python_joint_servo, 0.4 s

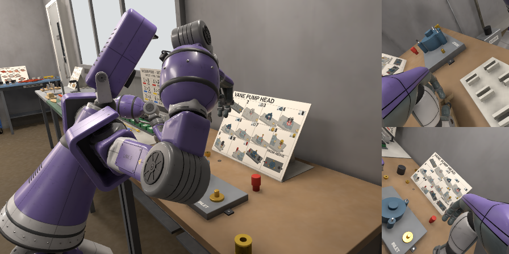R joints 143 86 -53 122 -66 101 -159, 332 -300 321, 0 0 -100, 91 42 0, 52, tips 15 13 124, 23 80 125, 6 81 125, -10 40 66. L joints 115 84 -95 121 117 -58 -60, 377 241 16, 0 -2 -100, -9 100 -2, 7, tips 18 -31 105, 18 -63 107, 6 -43 74, -10 -40 65. Torso joints 353. Base. Camera -54 -909 517, 43 85 -30, 88 -47 -7
right.servo_j([2.503, 1.497, -0.934, 2.134, -1.150, 1.759, -2.772])
right.gripper.move(0.052)
right.move_thumb(0.015, 0.013, 0.124)
right.move_index(0.023, 0.080, 0.125)
right.move_middle(0.006, 0.081, 0.125)
right.move_ring(-0.010, 0.040, 0.066)
left.servo_j([2.014, 1.470, -1.651, 2.114, 2.033, -1.005, -1.040])
left.gripper.move(0.007)
left.move_thumb(0.018, -0.031, 0.105)
left.move_index(0.018, -0.063, 0.107)
left.move_middle(0.006, -0.043, 0.074)
left.move_ring(-0.010, -0.040, 0.065)
torso.move(0.353)
base.move(0.000, 0.000, 0.000)

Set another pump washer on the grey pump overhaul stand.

right.gripper.move(0.053)
right.move_thumb(0.015, 0.012, 0.124)
right.move_ring(-0.010, 0.041, 0.065)
left.servo_j([2.004, 1.472, -1.654, 2.111, 2.038, -0.990, -1.048])
left.gripper.move(0.009)
left.move_thumb(0.018, -0.029, 0.106)
left.move_index(0.018, -0.064, 0.107)
left.move_middle(0.007, -0.044, 0.074)
